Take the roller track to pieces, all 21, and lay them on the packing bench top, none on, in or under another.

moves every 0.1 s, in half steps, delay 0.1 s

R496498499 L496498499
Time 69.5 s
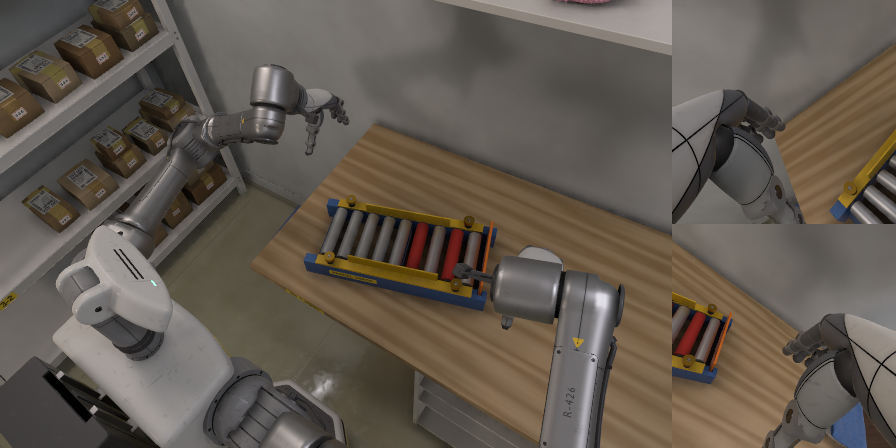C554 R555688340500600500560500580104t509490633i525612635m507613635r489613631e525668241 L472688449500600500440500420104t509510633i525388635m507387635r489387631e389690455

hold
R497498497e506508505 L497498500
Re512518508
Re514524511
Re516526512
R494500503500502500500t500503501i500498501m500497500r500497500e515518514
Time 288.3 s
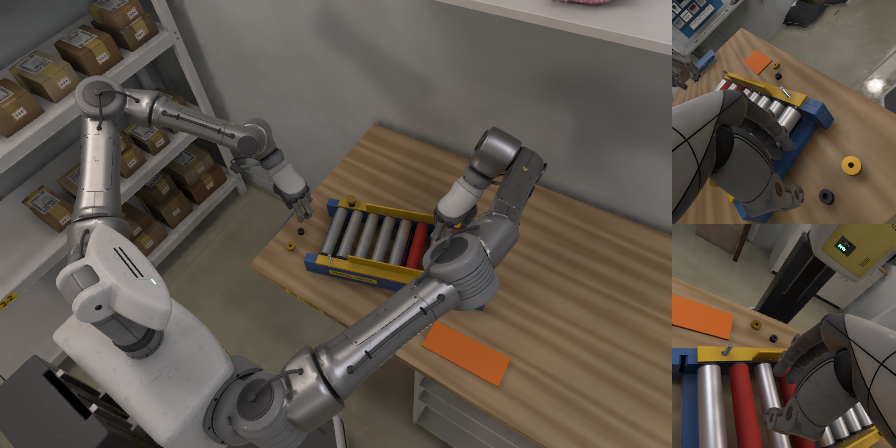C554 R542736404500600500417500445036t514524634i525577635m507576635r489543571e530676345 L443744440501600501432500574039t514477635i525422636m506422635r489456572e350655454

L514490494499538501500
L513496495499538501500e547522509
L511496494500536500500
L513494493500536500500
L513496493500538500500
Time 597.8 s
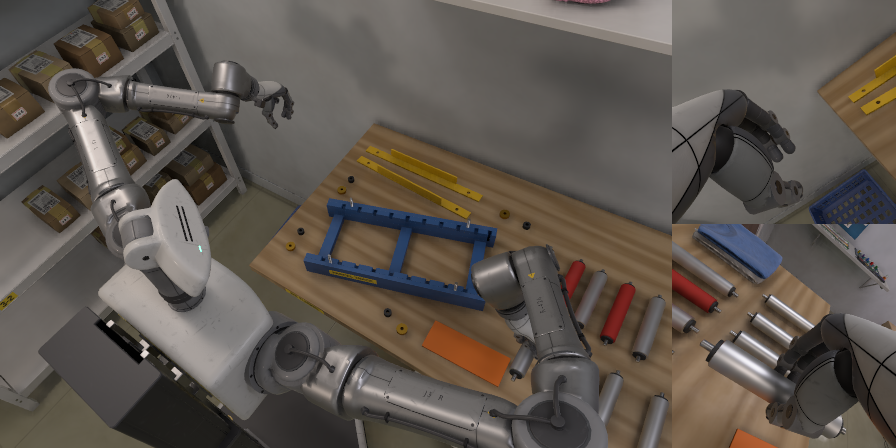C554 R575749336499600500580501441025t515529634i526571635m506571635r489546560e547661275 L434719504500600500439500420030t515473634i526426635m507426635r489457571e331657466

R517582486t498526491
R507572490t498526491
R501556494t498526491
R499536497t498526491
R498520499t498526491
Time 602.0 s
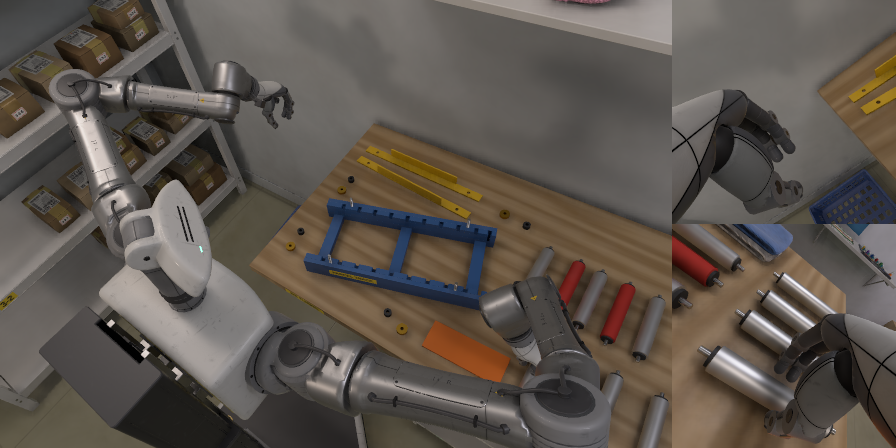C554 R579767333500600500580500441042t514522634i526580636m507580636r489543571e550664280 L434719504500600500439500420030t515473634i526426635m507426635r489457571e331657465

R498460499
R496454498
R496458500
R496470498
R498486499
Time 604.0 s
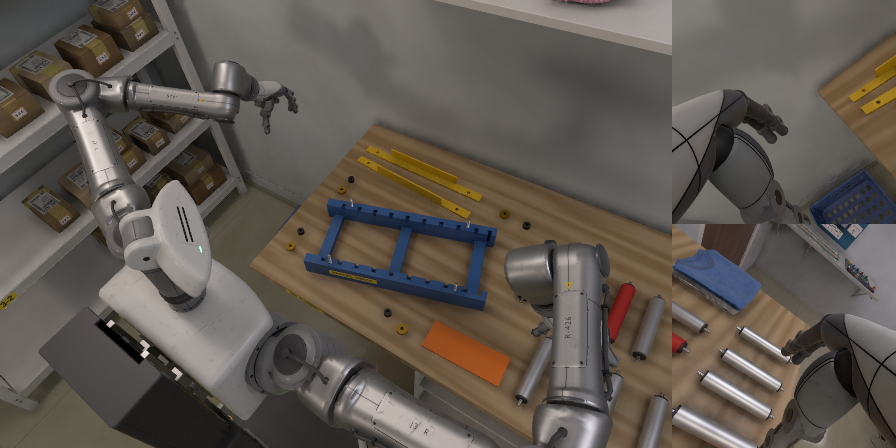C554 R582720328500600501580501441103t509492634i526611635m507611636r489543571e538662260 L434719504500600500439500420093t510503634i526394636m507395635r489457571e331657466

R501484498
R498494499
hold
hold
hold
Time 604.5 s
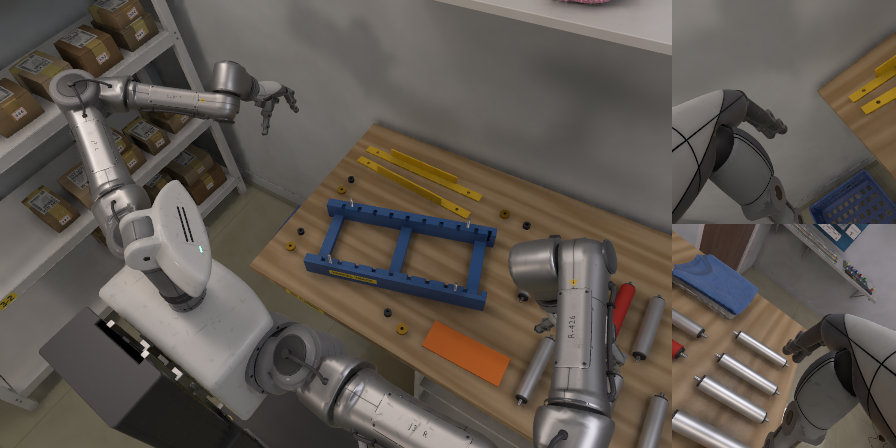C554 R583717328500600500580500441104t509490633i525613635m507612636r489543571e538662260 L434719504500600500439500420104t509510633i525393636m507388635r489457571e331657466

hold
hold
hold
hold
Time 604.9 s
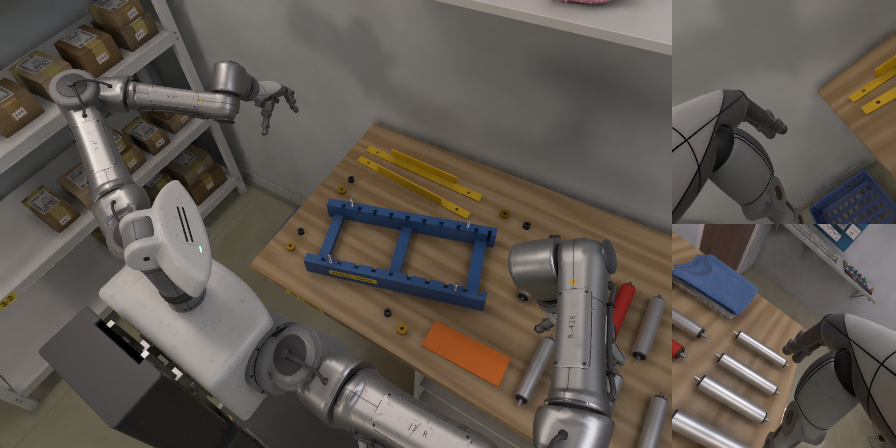C554 R583717328500600500580500441104t509490633i525613635m507612636r489543571e538662260 L434719504500600500439500420104t509510633i525393636m507388635r489457571e331657466

hold
hold
hold
hold
hold
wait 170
done
